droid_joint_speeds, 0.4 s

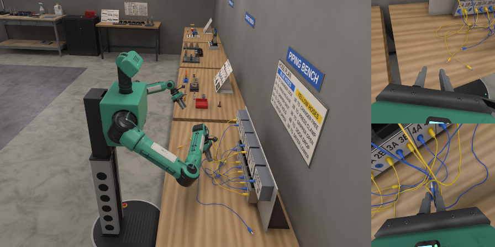R joints 61 18 -78 104 41 -104 101, 559 -24 141, 36 -16 -92, -40 -92 0, 13. L joints -45 50 55 121 86 -71 -30, 382 554 217, 56 -27 -79, -44 -90 0, 33. Torso joints 733. Base. Camera 387 -1402 1184, 1 87 -50, 100 1 3

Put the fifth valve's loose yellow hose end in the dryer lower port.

[0.02, 0.54, -0.14, 0.53, -0.09, 0.52, -0.81, 1.00, 0.00, 0.00, 0.00, 0.00, 0.00, 0.00, 0.00, 0.70, -0.001, 0.000, 0.000, 0.000]
